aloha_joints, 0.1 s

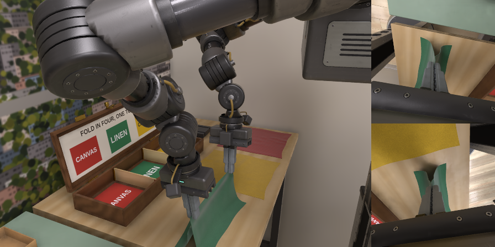R joints 69 11 -118 116 -57 -32 108, 292 -51 107, -5 18 -98, -98 16 8, 2. L joints 75 29 -124 117 -49 -23 69, 330 177 107, -10 -15 -98, 98 -18 -7, 2. Torso joints 944. Base. Camera 151 756 553, 30 -89 -35, -95 -32 -1
[1.305, 0.512, -2.158, 2.038, -0.849, -0.396, 1.204, 0.02, 1.199, 0.184, -2.056, 2.023, -0.999, -0.557, 1.879, 0.02, 0.944, 0.000, 0.000, 0.000]

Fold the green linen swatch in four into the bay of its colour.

[1.343, 0.532, -2.162, 2.151, -0.889, -0.396, 1.291, 0.00, 1.225, 0.154, -2.045, 2.127, -1.055, -0.561, 2.019, 0.00, 0.944, 0.000, 0.000, 0.000]
